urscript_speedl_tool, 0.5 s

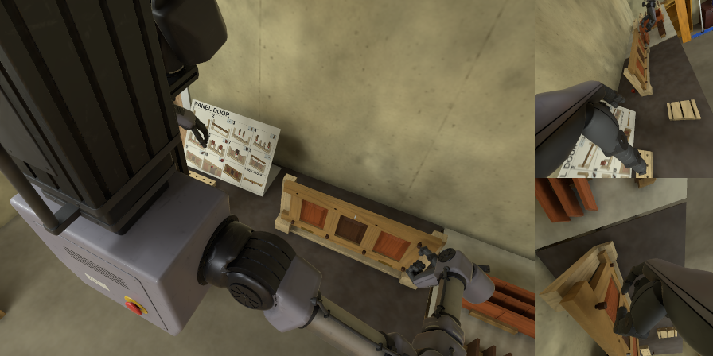R 473 913 512, -19 27 94, -8 96 -29, 13, tips 15 27 108, 23 66 110, 5 44 74, -11 40 66, -27 38 59. L -246 767 837, -1 100 0, -100 -1 -5, 96, tips 15 12 123, 26 -105 124, 5 -106 125, -16 -106 122, -40 -102 103. Base. Camera 1141, 2 74 67, 100 -2 0

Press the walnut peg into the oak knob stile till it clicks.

speedl(in_tool([-0.002, 0.000, -0.004, 0.01, 0.07, 0.01]), a=5) # right
rq_move(215) # right
set_thumb([0.000, -0.007, 0.009]) # right
set_index([0.001, 0.009, 0.013]) # right
set_middle([0.000, 0.000, 0.000]) # right
set_ring([0.000, 0.000, 0.000]) # right
set_little([0.000, 0.000, 0.000]) # right
speedl(in_tool([0.000, 0.000, 0.000, 0.00, 0.00, 0.00]), a=5) # left
rq_move(0) # left
set_thumb([0.000, 0.000, 0.000]) # left
set_index([0.000, 0.000, 0.000]) # left
set_middle([0.000, 0.000, 0.000]) # left
set_ring([0.000, 0.000, 0.000]) # left
set_little([0.000, 0.000, 0.000]) # left
set_base([0.000, 0.000, 0.000])
